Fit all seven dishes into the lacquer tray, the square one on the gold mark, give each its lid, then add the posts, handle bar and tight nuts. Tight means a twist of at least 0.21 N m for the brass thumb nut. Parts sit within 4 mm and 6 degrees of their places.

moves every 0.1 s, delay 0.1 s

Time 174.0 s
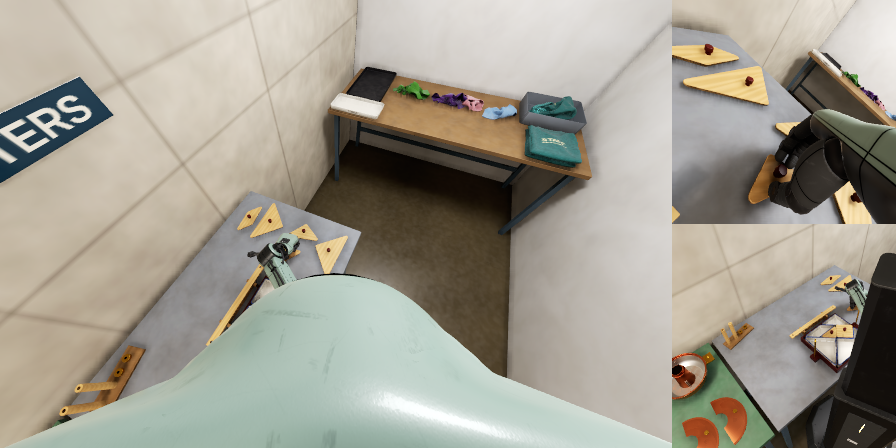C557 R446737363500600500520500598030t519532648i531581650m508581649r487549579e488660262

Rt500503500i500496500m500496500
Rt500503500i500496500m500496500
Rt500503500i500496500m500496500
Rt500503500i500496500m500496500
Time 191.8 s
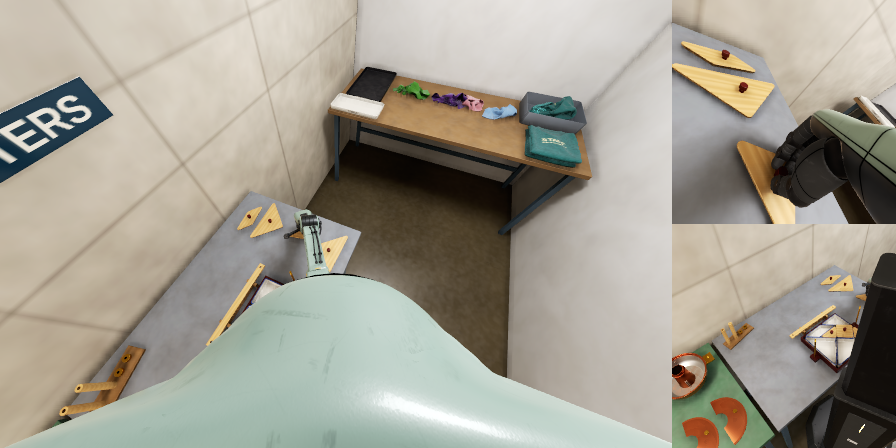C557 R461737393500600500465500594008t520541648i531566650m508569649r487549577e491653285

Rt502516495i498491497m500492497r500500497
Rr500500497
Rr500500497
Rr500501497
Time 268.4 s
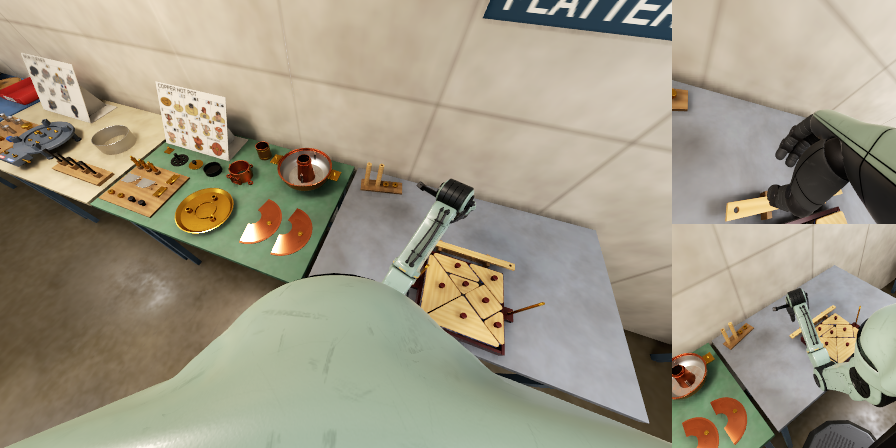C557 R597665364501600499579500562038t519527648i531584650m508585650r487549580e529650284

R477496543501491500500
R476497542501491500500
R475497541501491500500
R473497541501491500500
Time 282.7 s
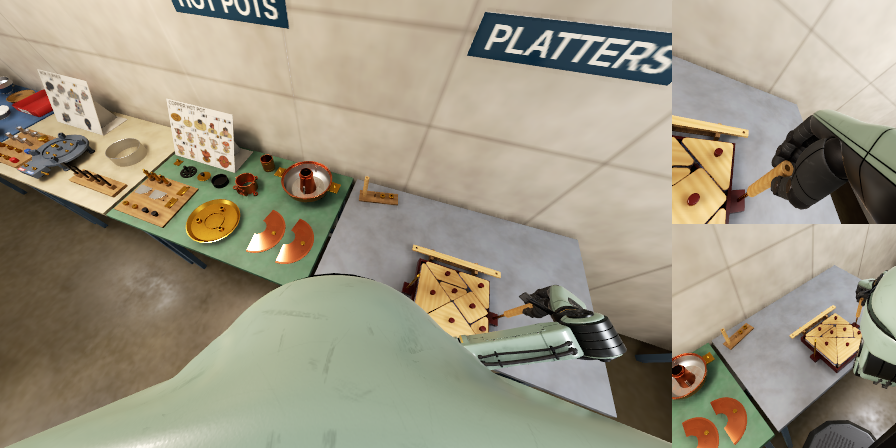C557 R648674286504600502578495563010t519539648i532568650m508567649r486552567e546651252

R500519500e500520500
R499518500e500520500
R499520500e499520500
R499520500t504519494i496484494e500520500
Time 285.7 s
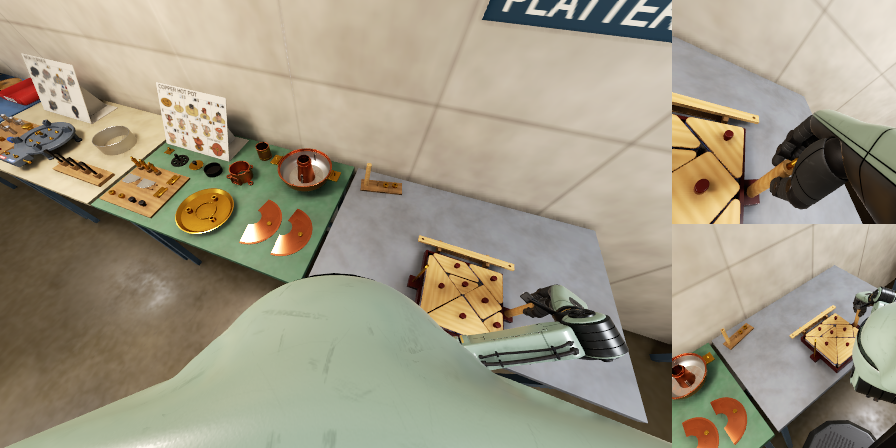C557 R648674286504600502578495563014t519537649i532571650m508570650r486552567e546650252

Rt500494500i500509500m500509500r500499504
R500500500t500491500i500513500m500514500r500498506
Rt500491500i500511500m500513500r500499506
Ri499506500m500507500r500499507
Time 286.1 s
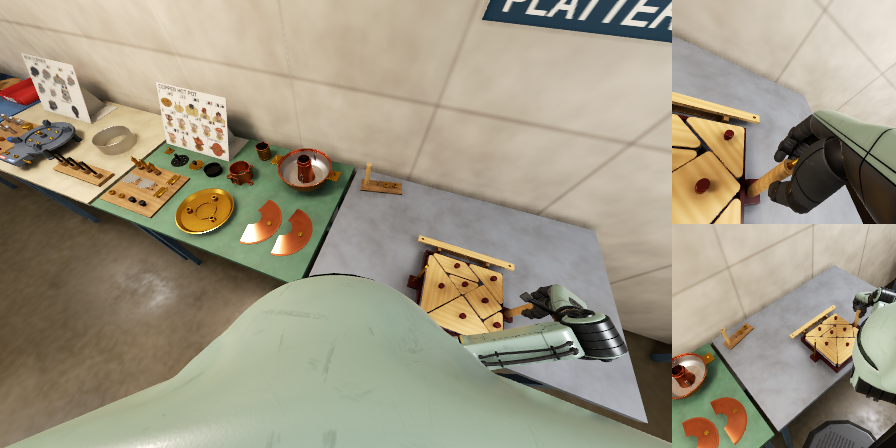C557 R648674286504600502578495563028t519532649i531579650m508579650r487550570e546651252

Rt500498500i500501500m500501500r500499506
Rt500501500r500499505
Rr500499503
hold
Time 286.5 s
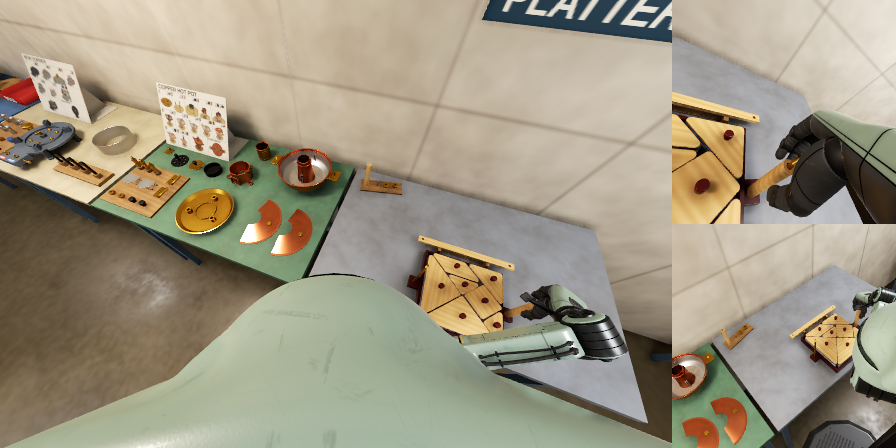C557 R648674286504600502578495563039t519526649i531585650m508585650r487549578e546651252

hold
R500495500
R499488499
R500480500
R501474501
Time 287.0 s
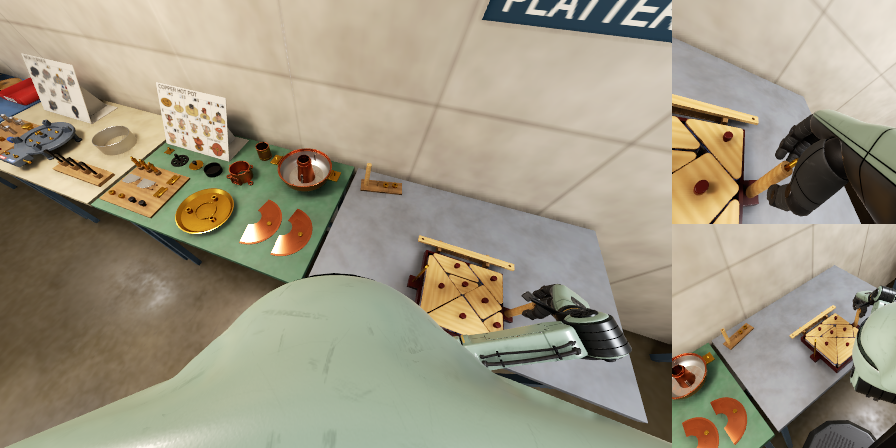C557 R648672286504600502578495563038t519528649i531585650m508585650r487548580e546650252

R501466501
R497463504
R487473517499498501500
R475488532499496501500
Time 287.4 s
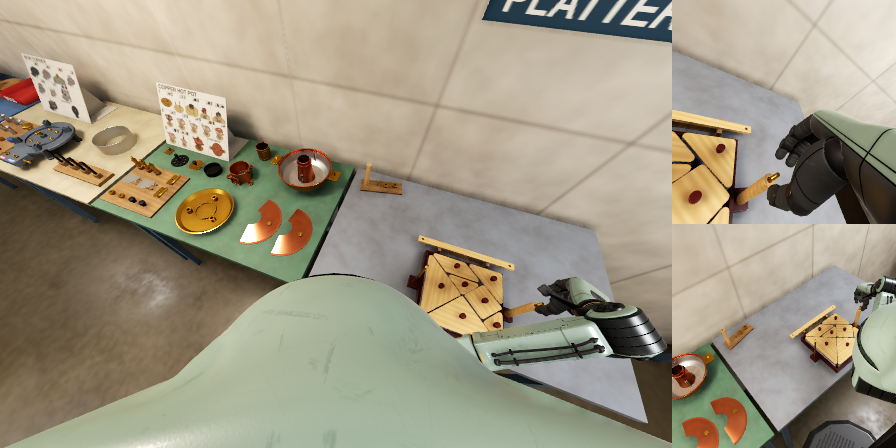C557 R648658287504600502578495563038t519528649i531585650m508585650r487548580e552647253

R470497540499495501500
R470500541499494501500
R471502540500494501500
R472502539500495501500
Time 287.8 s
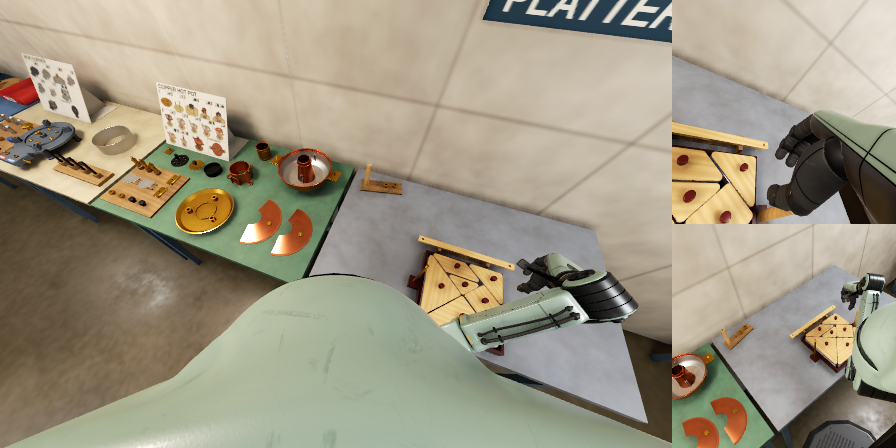C557 R638655300503600501574497567038t519528649i531585650m508585650r487548580e548648259

R472501540500495501500
R471500541500495501500
R470499540500495501500
R470499539500495501500
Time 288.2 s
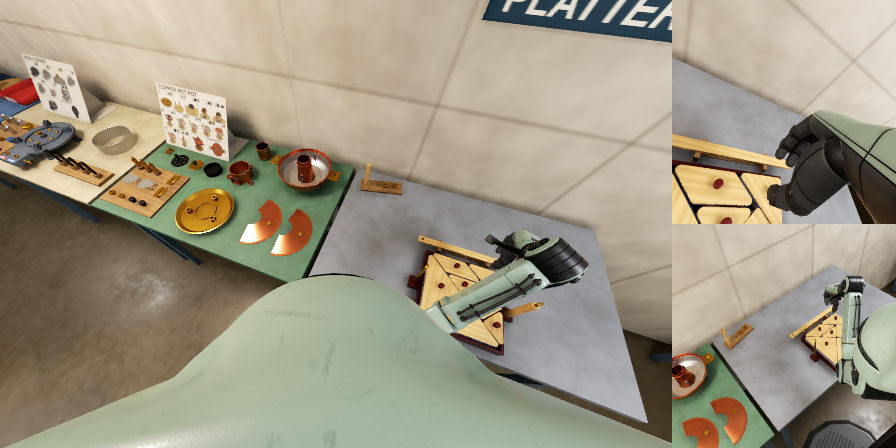C557 R624655320502600501568498573038t519528649i531585650m508585650r487548580e543650266

R470499539500495501500
R470499540500495501500
R472499540500495501500
R472499540500495501500
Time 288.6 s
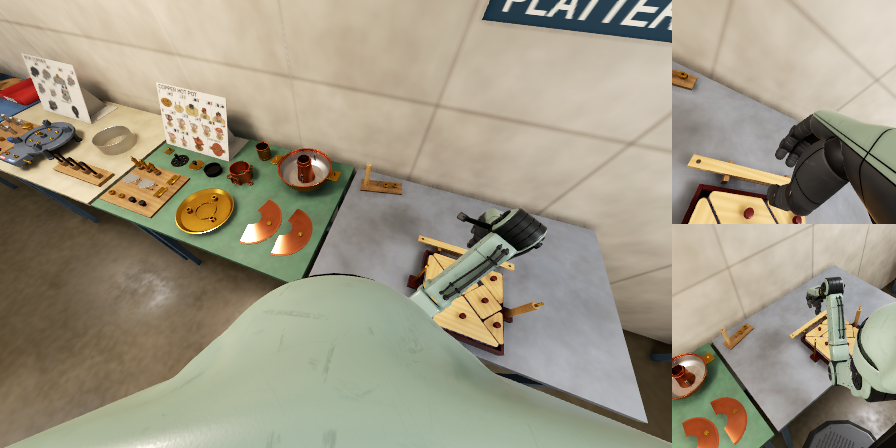C557 R610655338501600500562499578038t519528649i531585650m508585650r487548580e538650273

R472500540500495501500
R471501539500496500500
R470501539500496500500
R470500540501496500500
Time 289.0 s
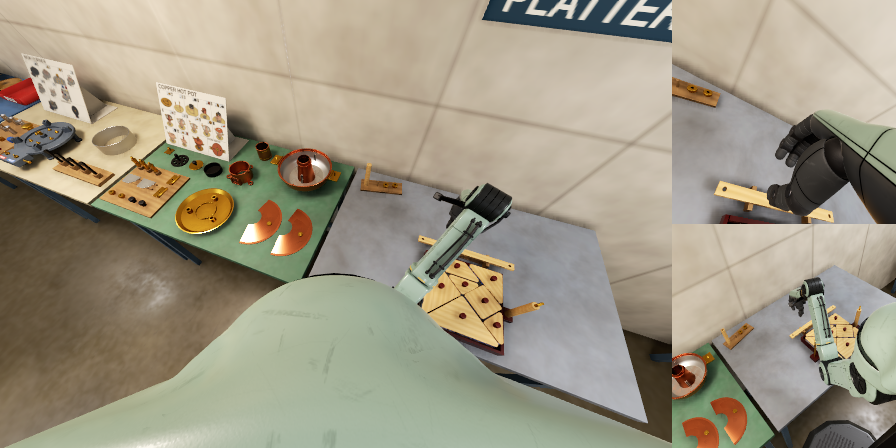C557 R600655353500600499557501582038t519528649i531585650m508585650r487548580e535649281

R471499541501496500500
R470500542501496501500
R470502541501496500500
R471503540501496500500
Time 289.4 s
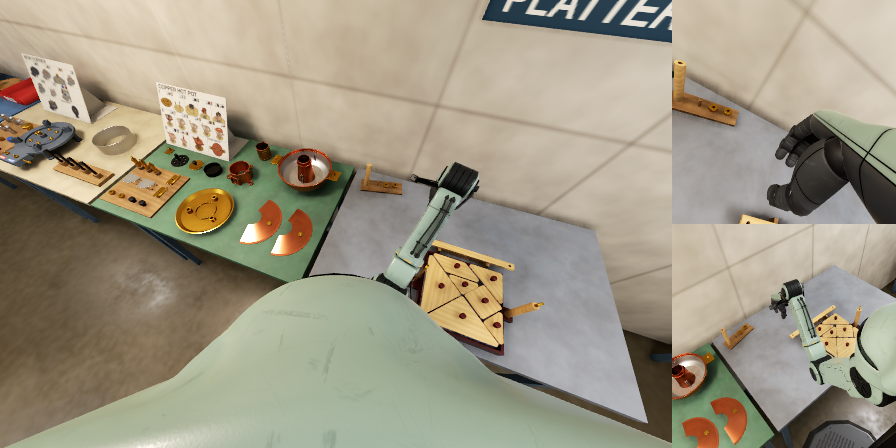C557 R585655373500600499552501586038t519528649i531585650m508585650r487548580e531646290

R472504539500496500500
R472503540501496500500
R472502540501496500500
R472501541501497500500
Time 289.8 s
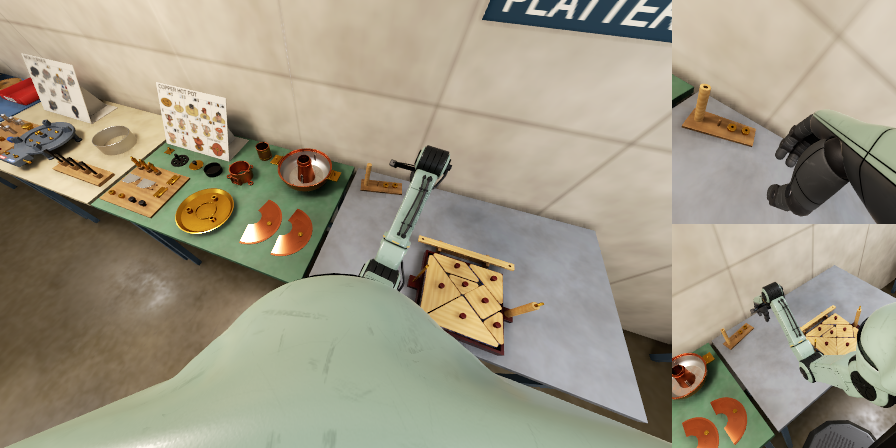C557 R572657391500600499546501589038t519528649i531585650m508585650r487548580e527643298

R471501540501497500500
R471502538501496500500
R472501539501496500500
R473500541501496500500
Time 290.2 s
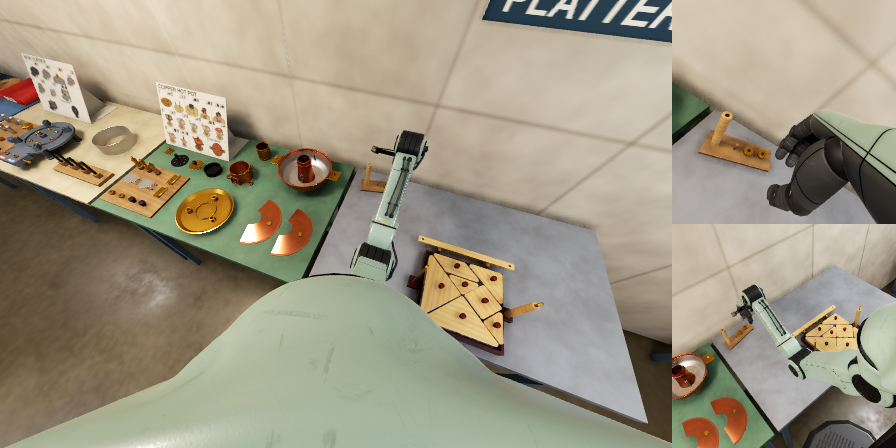C557 R560657409500600499542501591038t519528649i531585650m508585650r487548580e523637308

R472500540501496500500
R471501539501496500500
R472504537501497500500
R475507533501497500500
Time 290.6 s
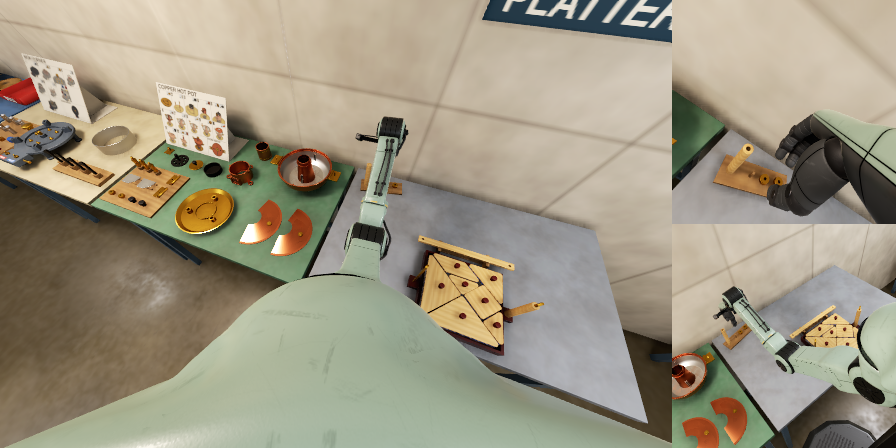C557 R547658427500600499536501593038t519528649i531585650m508585650r487548580e519627319

R484514522
R493520510
R499519502
R501512500
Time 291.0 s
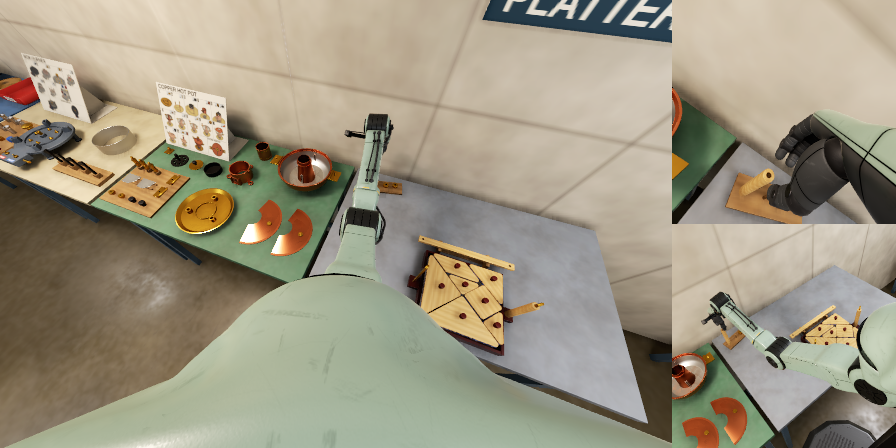C557 R539664437500600498533502594038t519528649i531585650m508585650r487548580e516621325

R501505500
hold
hold
hold
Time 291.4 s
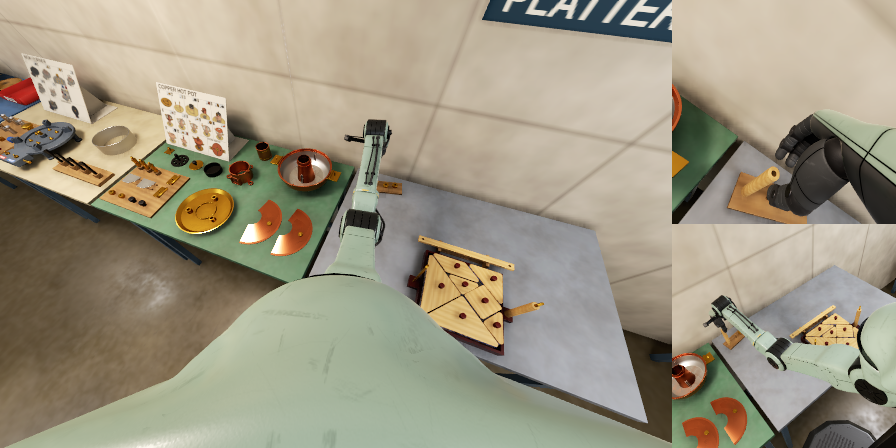C557 R539667437500600499533501594038t519528649i531585650m508585650r487548580e516622325

R499505500
R497510501
R497515501
R497517501
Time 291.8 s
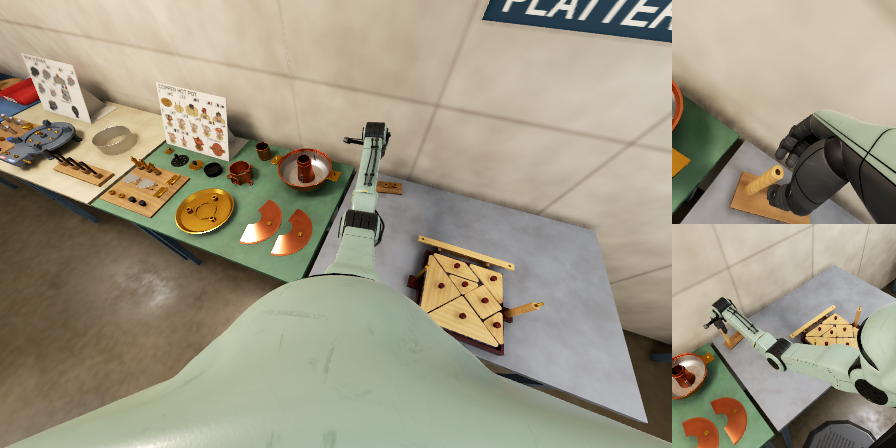C557 R539670437500600499533501594038t519528649i531585650m508585650r487548580e515622325

R498516500
R500510500
R501505500
R500501500
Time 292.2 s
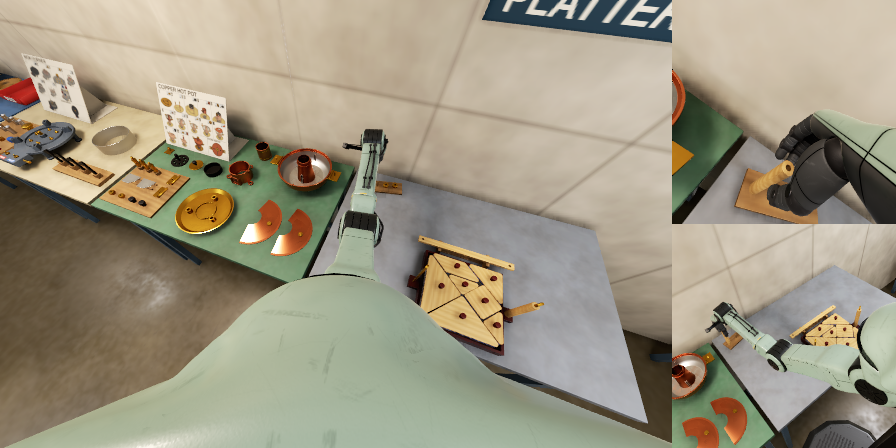C557 R538676437500600499533501594038t519528649i531585650m508585650r487548580e515623324

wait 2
Rt500502500i500497500m500498500
Rt500505500i500494500m500495500
Rm500495500
Rt500505500i499494500m500495500
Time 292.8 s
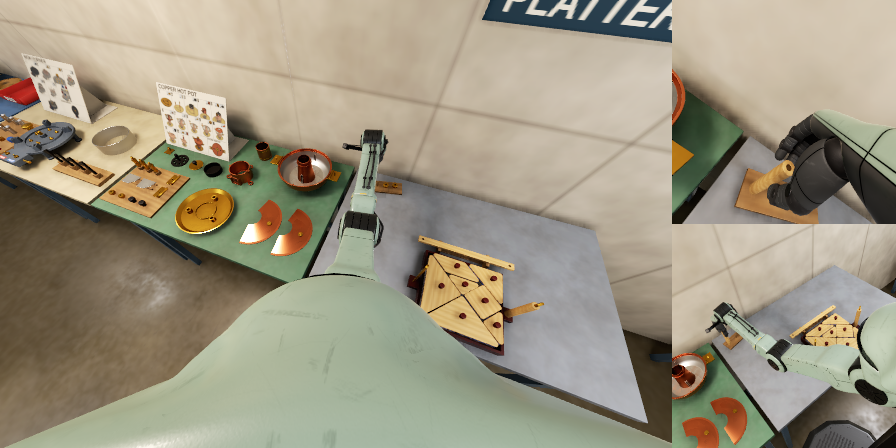C557 R538676438500600499533501594034t519530649i531582650m508582650r487548580e515623324

Rt500504500i499494500m500495500
Rt500504500i500494500m500495500
Rt500504500i500494500m500495500
Rt500504500i500494500m500495500
